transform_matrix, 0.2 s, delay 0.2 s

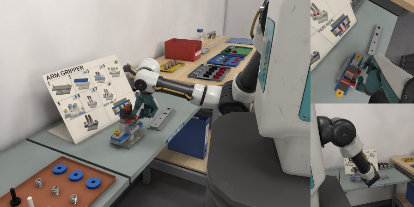R 451 -447 95, 36 38 -85, -22 -86 -47, 14, tips 18 27 106, 17 67 108, 7 43 74, -10 41 65, -22 39 59. Base. Camera 139 462 591, 23 -88 -41, -97 -24 -1
matrix: 0.909 -0.215 0.357 0.451 -0.351 -0.857 0.377 -0.447 0.224 -0.468 -0.855 0.095; gripper: 0.014; thumb: 0.018 0.027 0.106; index: 0.017 0.067 0.108; middle: 0.007 0.043 0.074; ring: -0.010 0.041 0.065; little: -0.022 0.039 0.059
base: 0.000 0.000 0.000

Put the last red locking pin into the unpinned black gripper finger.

matrix: 0.909 -0.214 0.357 0.391 -0.351 -0.857 0.379 -0.431 0.224 -0.469 -0.854 0.142; ring: -0.010 0.041 0.066
